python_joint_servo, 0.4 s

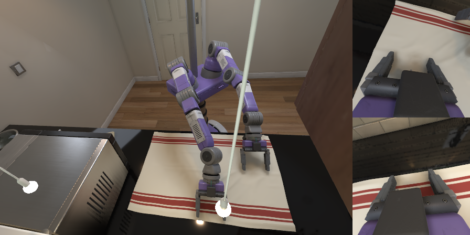R joints 27 75 4 31 109 -28 -119, 707 -543 20, 55 -53 -65, -70 -72 0, 88. L joints -24 100 15 18 -25 25 -13, 690 -250 20, 57 -50 -65, -66 -75 0, 90. Torso joints 287. Camera 865 -706 754, -64 35 -68, 58 81 -13
right.servo_j([0.466, 1.311, 0.067, 0.544, 1.910, -0.484, -2.075])
right.gripper.move(0.088)
left.servo_j([-0.415, 1.743, 0.264, 0.307, -0.429, 0.433, -0.229])
left.gripper.move(0.090)
torso.move(0.287)

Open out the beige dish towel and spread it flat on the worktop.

right.servo_j([0.453, 1.209, 0.044, 0.681, 1.882, -0.480, -2.010])
left.servo_j([-0.417, 1.601, 0.194, 0.531, -0.448, 0.357, -0.124])
